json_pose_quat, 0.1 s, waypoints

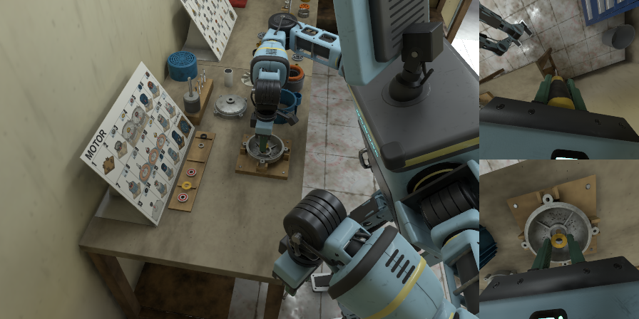R 375 -202 67, 0 0 -100, 26 96 0, 31. L 393 351 257, 0 0 -100, 77 64 0, 29. Base. Camera 532 641 927, -6 -67 -74, -100 9 1
{"right": {"position": [0.375, -0.202, 0.067], "rotation": [0.001, 0.132, 0.991, -0.002], "gripper": 0.031}, "left": {"position": [0.393, 0.351, 0.257], "rotation": [0.001, -0.422, -0.907, 0.000], "gripper": 0.029}, "base": [0.000, 0.000, 0.000]}

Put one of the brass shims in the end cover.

{"right": {"position": [0.372, -0.201, 0.055], "rotation": [0.003, 0.133, 0.991, 0.001], "gripper": 0.026}, "left": {"rotation": [0.002, -0.423, -0.906, 0.001], "gripper": 0.000}, "base": [0.000, 0.000, 0.001]}
